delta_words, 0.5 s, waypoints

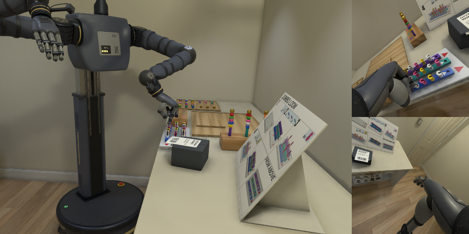R -396 59 881, 0 100 0, 59 0 -81, 96, tips 15 -30 113, 21 123 113, 4 124 114, -13 124 110, -29 118 91. L -16 339 1161, 0 100 -1, -100 0 -6, 0, tips 21 -44 81, 18 -45 123, 6 -44 75, -10 -40 66, -22 -38 60. Base. Camera 410, 1 26 97, 100 -4 0

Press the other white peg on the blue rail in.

R right 1 tipaway 0t500500500i500500500m500499500r500500500l500501499 L right 1 up 1 away 3 tipaway 0t500500500i499497501m500500501r500500500l500500500 B500500500
